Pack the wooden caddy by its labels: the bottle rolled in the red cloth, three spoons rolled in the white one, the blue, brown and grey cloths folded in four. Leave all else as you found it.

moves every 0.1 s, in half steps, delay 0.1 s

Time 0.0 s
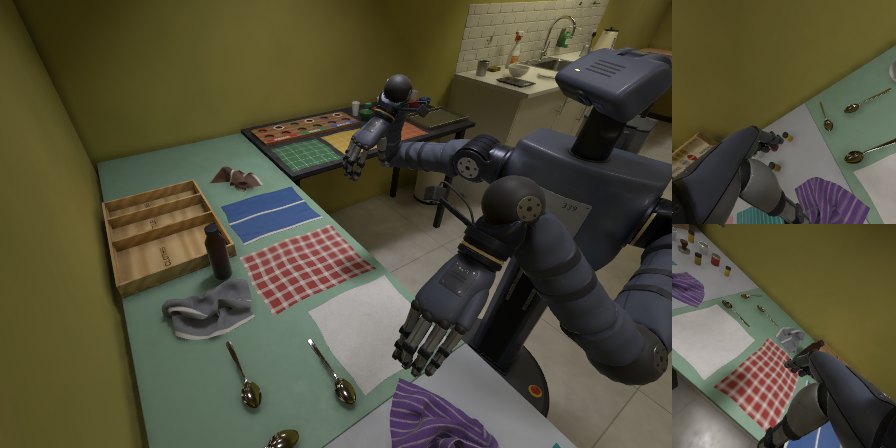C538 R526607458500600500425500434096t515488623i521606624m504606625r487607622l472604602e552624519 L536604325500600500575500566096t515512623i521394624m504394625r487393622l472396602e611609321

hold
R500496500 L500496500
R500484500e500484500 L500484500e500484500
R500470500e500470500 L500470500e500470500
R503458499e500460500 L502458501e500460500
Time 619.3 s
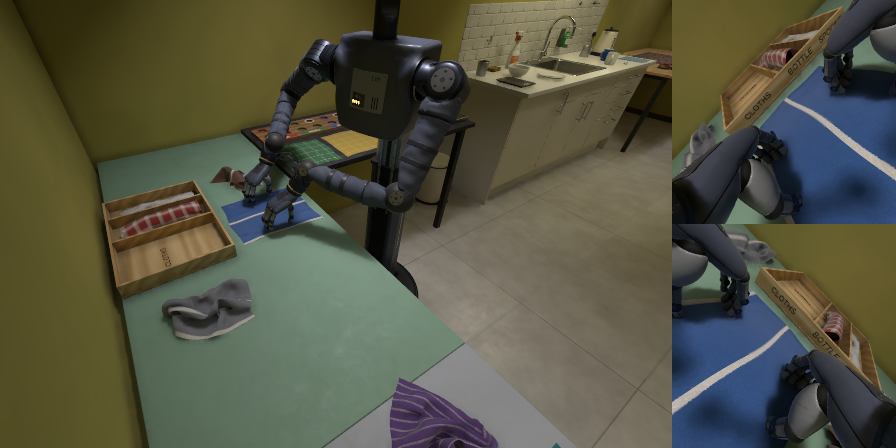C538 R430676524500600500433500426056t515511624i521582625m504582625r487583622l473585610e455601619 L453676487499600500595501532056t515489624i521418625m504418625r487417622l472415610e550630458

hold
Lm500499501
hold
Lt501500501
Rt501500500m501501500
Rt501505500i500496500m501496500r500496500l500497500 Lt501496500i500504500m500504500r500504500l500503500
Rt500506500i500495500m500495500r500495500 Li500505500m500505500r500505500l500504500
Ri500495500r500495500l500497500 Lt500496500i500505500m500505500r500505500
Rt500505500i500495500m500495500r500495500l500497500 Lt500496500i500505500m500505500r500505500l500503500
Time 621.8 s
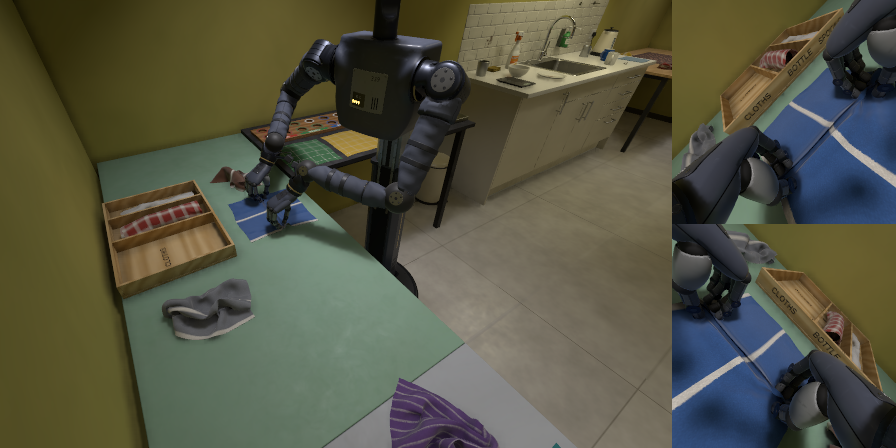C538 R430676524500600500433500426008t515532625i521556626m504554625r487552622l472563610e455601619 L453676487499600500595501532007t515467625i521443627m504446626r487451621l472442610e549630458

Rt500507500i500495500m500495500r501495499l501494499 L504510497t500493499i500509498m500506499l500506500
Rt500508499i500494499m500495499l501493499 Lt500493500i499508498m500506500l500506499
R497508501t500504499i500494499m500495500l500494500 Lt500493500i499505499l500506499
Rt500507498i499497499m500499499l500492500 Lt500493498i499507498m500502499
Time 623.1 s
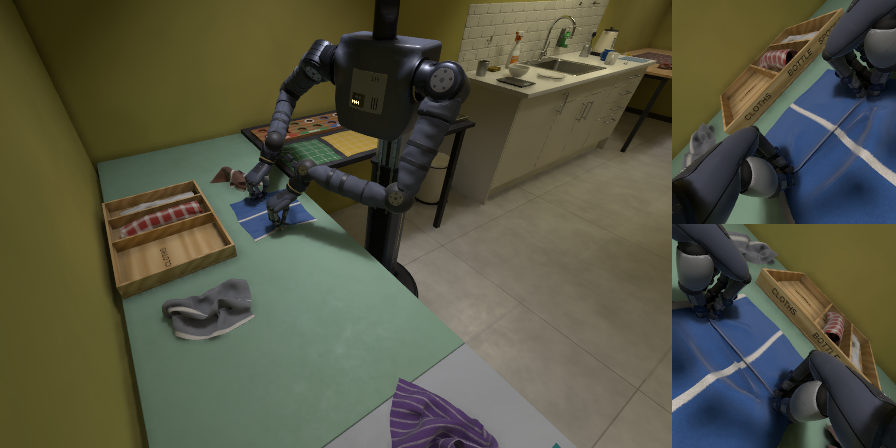C538 R430674524500600500434500425000t514537626i519551626m504550626r488547621l472549609e454600619 L453675487500600500595500532000t513463626i518450625m504452626r487453621l472452609e549630458

R499458497497500505500 L502460492497500501500
R498456495497500505500i501485494 L501456489495500504500
R497456492497500505500 L500456487495500504500
R498456487496500507500 L501458485495498504500
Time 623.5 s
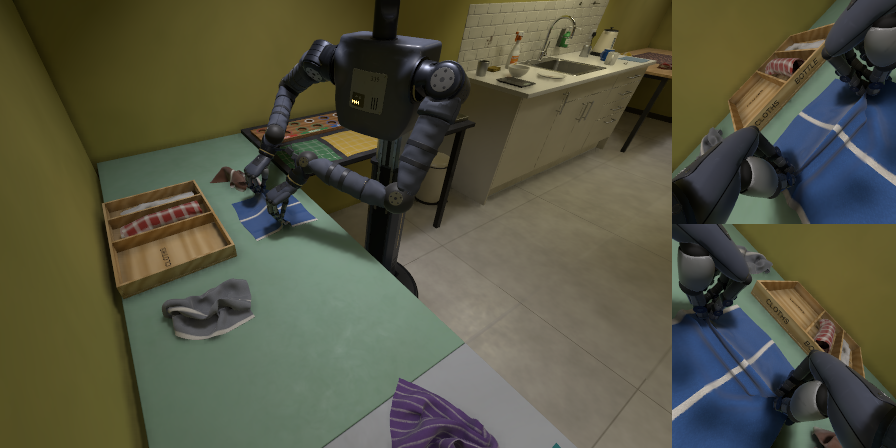C538 R430665523497600498434496425000t513537626i517551625m503550626r488547621l472549609e453597620 L453665486497600498595503532000t514463626i520450625m504452626r487453621l472452609e549629456

R498458487495500509500 L500458482495498506500
R497458485495500509500 L499458479494500508500e500492478
R497460485495500509500 L498460478494500508500e499490477
R494462481495500509500 L496464478494500508500
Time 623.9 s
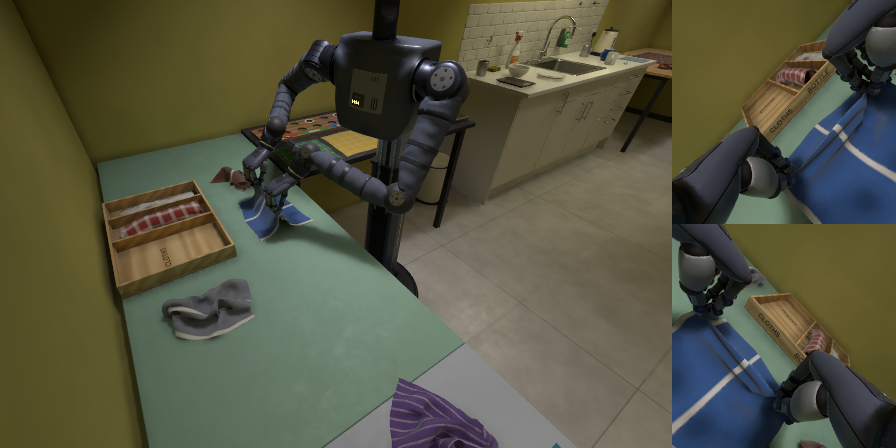C538 R429655519490599494434488426000t513537626i517551625m503550627r488547621l472549609e453597620 L452655481491599494594511532000t514463626i520450625m504452626r487453621l472452609e548628452

R491462479495500509500e491504491 L495464475493500510500
R490464477494500511500e491508491 L493464474493500510500
R488464476492500511500e493510487 L491466470493500510500
R485468472492502511500 L488468467492500511500
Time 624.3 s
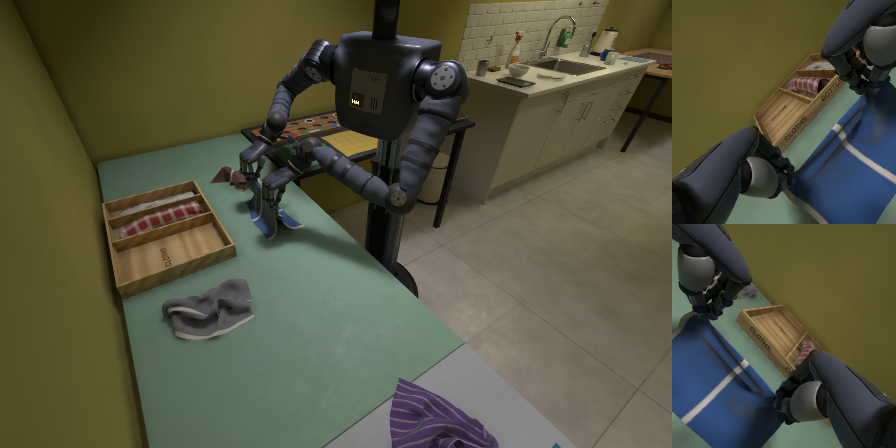C538 R427648514483598489435481426000t513537626i517551625m503550627r488547621l472549609e451599618 L451648477484598489593518531000t514463626i520450625m504452626r487453621l472452609e549626449

R484472471494500512500 L486472466492500511500
R482478470494500512500 L484478467492500511500
R479484471492500511500 L481484467492500511500
R478488473492500511500 L481490467492500511500
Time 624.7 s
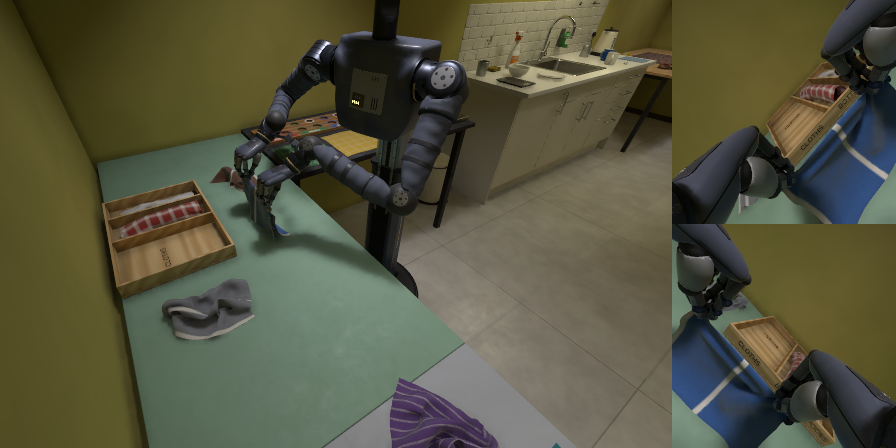C538 R423643507475595484437471428000t513537626i517551625m503550627r488547621l472549609e451604614 L446643470476596484591528530000t514463626i520450625m504452626r487453621l472452609e549624446

R481492476494500512500 L482494470493500510500
R484496483495500509500 L487496477494500508500
R488498489497500505500 L492498485496500507500
R494500495498500504500 L496500491
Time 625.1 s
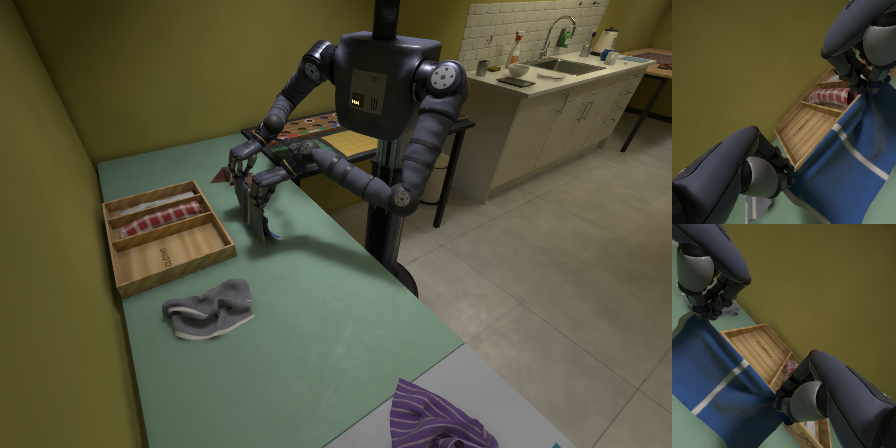C538 R420641503469593481439465429000t513537626i517551625m503550627r488547621l472549609e451608611 L443642465469593480589535528000t514463626i520450625m504452626r487453621l472452609e550624444

hold
hold
hold
hold
